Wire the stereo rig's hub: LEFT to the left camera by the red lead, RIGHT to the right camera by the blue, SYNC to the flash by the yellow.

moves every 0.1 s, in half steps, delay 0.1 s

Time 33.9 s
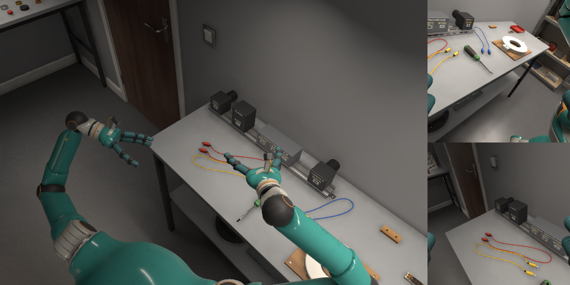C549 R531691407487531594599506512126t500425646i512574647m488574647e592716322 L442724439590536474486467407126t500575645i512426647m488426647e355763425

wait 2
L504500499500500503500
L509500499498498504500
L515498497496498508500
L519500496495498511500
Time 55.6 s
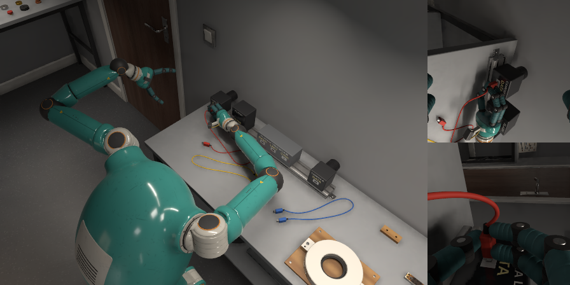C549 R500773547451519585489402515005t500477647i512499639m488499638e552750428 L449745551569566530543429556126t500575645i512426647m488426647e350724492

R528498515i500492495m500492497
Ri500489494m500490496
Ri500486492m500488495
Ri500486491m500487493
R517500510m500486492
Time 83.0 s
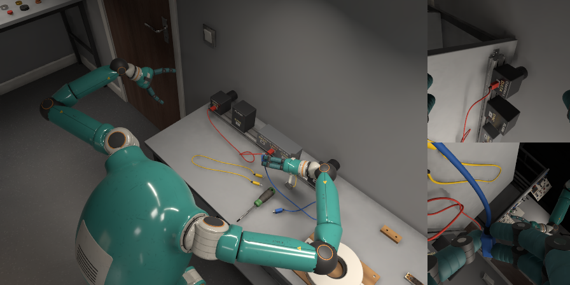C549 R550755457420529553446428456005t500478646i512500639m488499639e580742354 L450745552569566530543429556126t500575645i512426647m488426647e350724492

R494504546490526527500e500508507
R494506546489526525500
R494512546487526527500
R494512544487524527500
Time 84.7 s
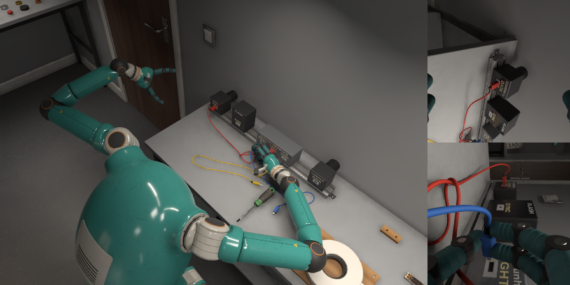C549 R546773487454509588492400506005t500478646i512500639m488499639e578757362 L450745552569566530543429556126t500575645i512426647m488426647e350724492

R514498512498502497500
R515500514
R511502512499500498500
R507500507
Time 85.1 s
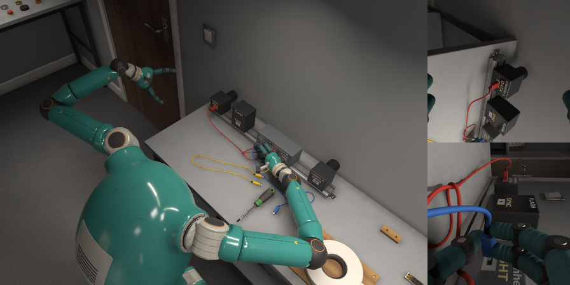C549 R549773489455511588490401507005t500478646i512500639m488499639e578755364 L450745552569566530543429556126t500575645i512426647m488426647e350724492

hold
R500500500
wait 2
R502502503501500502500
R504502505502500503500
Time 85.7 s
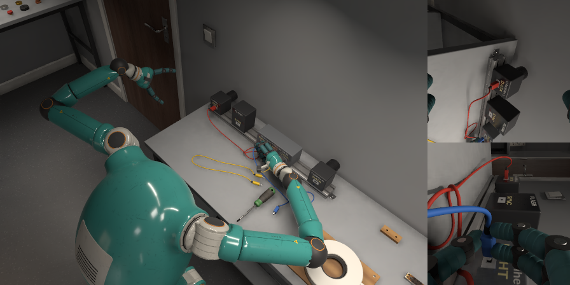C549 R549773490455511588490401507005t500478646i512500639m488499639e578756364 L450745552569566530543429556126t500575645i512426647m488426647e350724492

R505502506
R507502507
R514500509
R522500514
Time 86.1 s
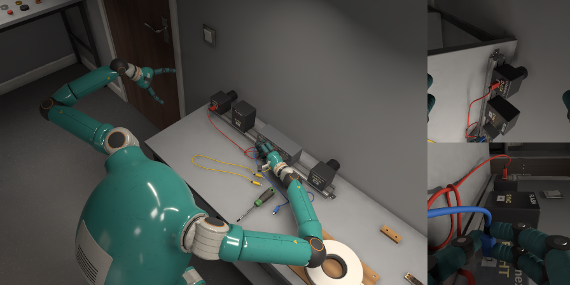C549 R550773491454509588492401506005t500478646i512500639m488499639e578757366 L450745552569566530543429556126t500575645i512426647m488426647e350724492

R532500517
R537500517
R533500518i500495498m500496498
Ri500492497m500493496
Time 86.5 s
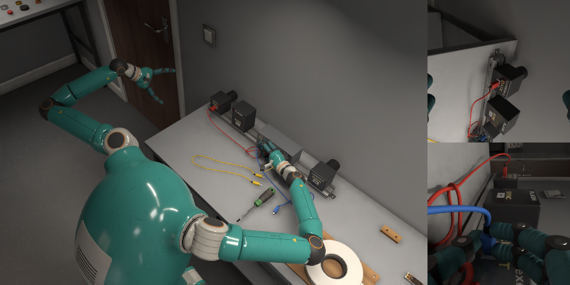C549 R552773492452509587492401506005t500478646i512500639m488499639e578756368 L449745551569566530543429556126t500575645i512426647m488426647e350724492

Ri500488495m500490494
Ri500487494m500486491
R523498511i500486493m500485490
R511500505i500485491m500485490
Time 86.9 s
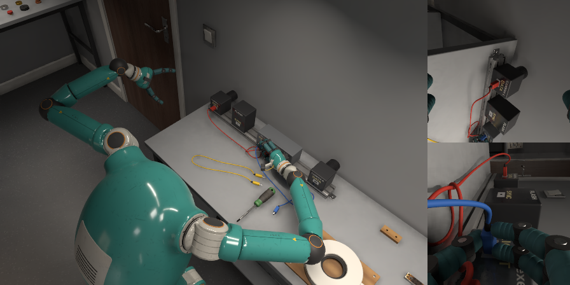C549 R553773492452509587492401507005t500478646i512501640m488500639e578756368 L449745551569566530543429556126t500575645i512426647m488426647e350724492

R497500500
R496500498
hold
hold
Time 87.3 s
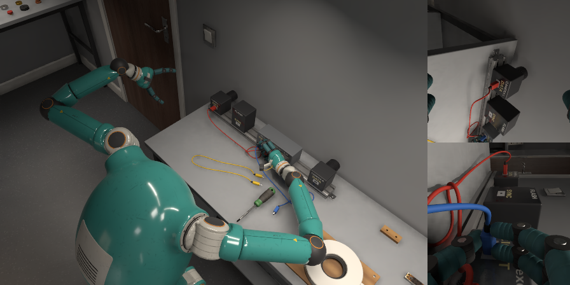C549 R552773492455510589492401506005t500478647i512500640m488499639e578756366 L450745552569566530543429556126t500575645i512426647m488426647e350724492

hold
hold
Rt500497499i500528508m500529509
R499502498t500493499i500534508m500534509
R501502492t500492498i500539507m500537508
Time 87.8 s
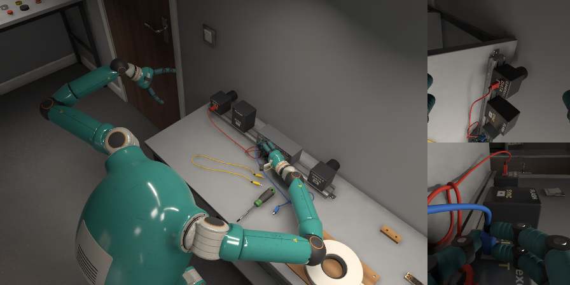C549 R552773492454510588492401506013t500478646i512508643m488507643e578757366 L450745552569566530543429556126t500575645i512426647m488426647e350724492

R507502485t500492499i500517502m500517502
R512500476t500494499i500501499m500502499
R514496468i500493499m500495499
R495496459t500498500m500495499
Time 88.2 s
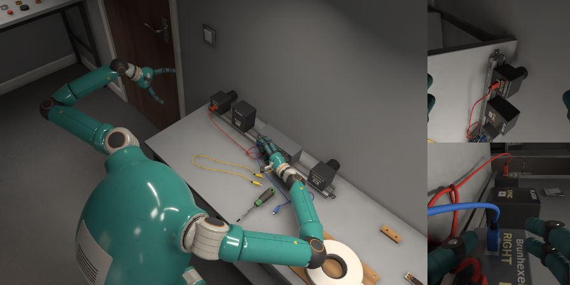C549 R554773488455509589492401506046t500469645i512532647m488532647e578756361 L450745552569566530543429556126t500575645i512426647m488426647e350724492

R477496458t500500501
R477480468t500502501
R488466479t500504501m500499500
R493458487
